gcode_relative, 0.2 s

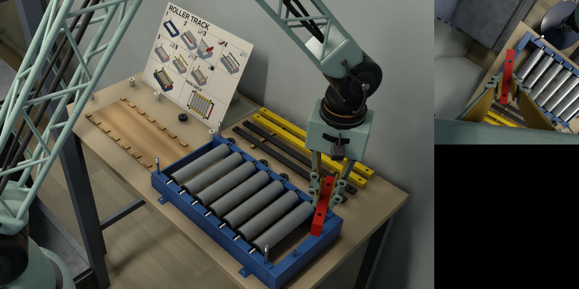R 658 -307 178, 1 0 -100, -44 90 -1, 21. Camera -42 -694 990, 52 55 -65, 73 -68 0

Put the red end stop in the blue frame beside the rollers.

G91 G1 X-14.3 Y-1.3 Z-0.8 A0.3 B0.0 C-7.7 S11.5
